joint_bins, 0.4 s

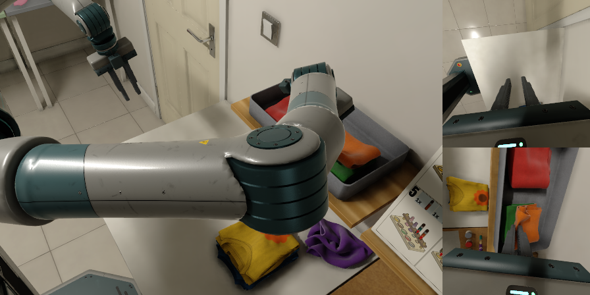R joints 113 46 -126 98 -98 54 -35, 735 -334 444, 43 0 -90, 90 -1 43, 7. L joints 79 59 -93 139 66 -79 -8, 459 239 345, 21 -10 -97, 98 1 21, 29. Torso joints 942. Base. Camera 173 -723 1115, 37 58 -73, 84 -54 0

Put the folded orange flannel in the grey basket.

127 127 129 126 133 130 125 10 128 128 128 128 128 128 128 59 128 128 128 128
